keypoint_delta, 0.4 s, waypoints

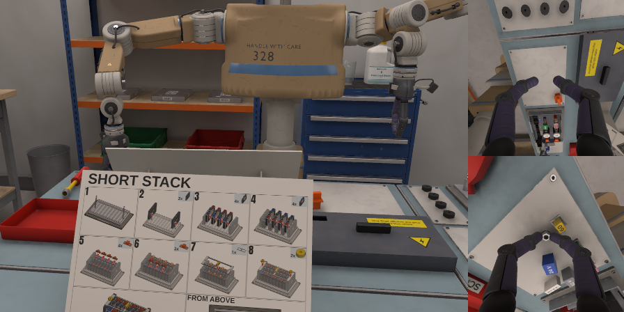R -378 517 1318, 0 100 0, 73 -1 68, 10, tips 0 -13 146, 0 13 147. L 458 311 1154, 0 100 0, -13 0 -99, 24, tips 0 20 146, 0 -20 146. Base. Camera 537, 0 32 95, 100 -1 0

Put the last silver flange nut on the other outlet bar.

R531438493510500503491500494t500508496i500487494 L500500500499499496500499505t500500500i500500500 B500500500
